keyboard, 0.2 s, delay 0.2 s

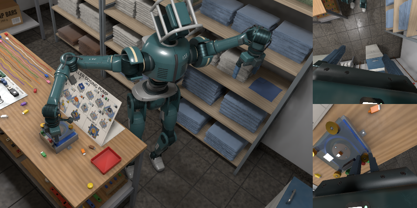R -373 1230 864, -1 100 0, 43 0 -90, 22. L 534 816 1029, 0 100 0, 91 0 40, 110. Base. Camera 2206, 9 72 69, 99 -12 0

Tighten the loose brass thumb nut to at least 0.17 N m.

R> s1 e25 x9
